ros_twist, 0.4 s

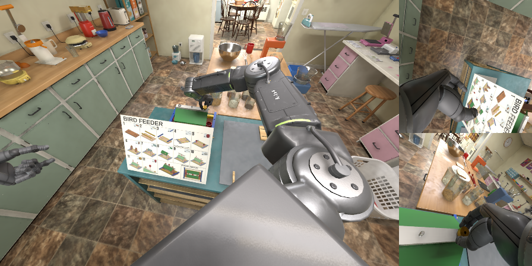R 586 -407 170, 0 0 -100, 17 -99 0, 18, tips 13 23 105, 20 52 106, 5 56 107, -8 36 47, -18 35 43. L 505 202 355, 22 -89 -40, 2 -41 91, 25, tips 13 -13 105, 13 -66 106, 6 -37 62, -8 -34 56, -18 -33 50. Base. Head -35 52. Camera 116 -43 684, 50 -35 -79, -57 -82 0

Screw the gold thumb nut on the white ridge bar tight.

right_twist: {linear: {x: 0.000, y: 0.000, z: 0.000}, angular: {x: 0.00, y: 0.00, z: 0.00}}
right_gripper: {position: 0.028}
right_thumb: {thumb_x: 0.000, thumb_y: -0.016, thumb_z: 0.001}
right_index: {index_x: 0.001, index_y: 0.023, index_z: -0.001}
right_middle: {middle_x: 0.000, middle_y: 0.018, middle_z: -0.001}
right_ring: {ring_x: 0.000, ring_y: -0.001, ring_z: 0.004}
right_little: {little_x: 0.000, little_y: 0.000, little_z: 0.003}
left_twist: {linear: {x: 0.000, y: 0.000, z: 0.000}, angular: {x: 0.00, y: 0.00, z: 0.00}}
left_gripper: {position: 0.025}
left_thumb: {thumb_x: 0.000, thumb_y: 0.000, thumb_z: 0.000}
left_index: {index_x: 0.000, index_y: 0.000, index_z: 0.000}
left_middle: {middle_x: 0.000, middle_y: 0.000, middle_z: 0.000}
left_ring: {ring_x: 0.000, ring_y: 0.000, ring_z: 0.000}
left_little: {little_x: 0.000, little_y: 0.000, little_z: 0.000}
cmd_vel: {linear: {x: 0.000, y: 0.000}, angular: {z: 0.000}}
head: {pan: 0.00, tilt: 0.00}
